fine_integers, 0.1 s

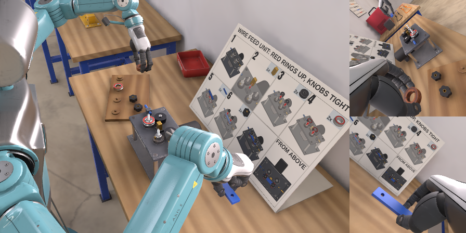R 545 -368 192, 0 6 -100, 100 5 0, 6, tips 15 33 124, 16 62 125, 7 45 63. L 548 251 140, 0 -1 -100, -21 98 -1, 28, tips 15 -25 124, 24 -68 125, 6 -68 126. Base. Camera 263 -729 773, 30 70 -65, 93 -38 2
54532,-36820,19164,-21361,-22498,-625,559,1534,3273,12414,1569,6185,12497,661,4480,6292,54770,25089,13993,3391,-31223,114,2841,1465,-2462,12407,2395,-6771,12538,601,-6835,12558,0,0,0

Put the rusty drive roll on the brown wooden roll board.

54530,-36849,19158,-21399,-22481,-607,0,1737,5096,11815,1845,4489,11899,659,4486,6289,55074,26964,8893,4080,-31207,21,1362,1571,-4462,11816,2208,-5764,12294,580,-5801,12213,12,-7,-1
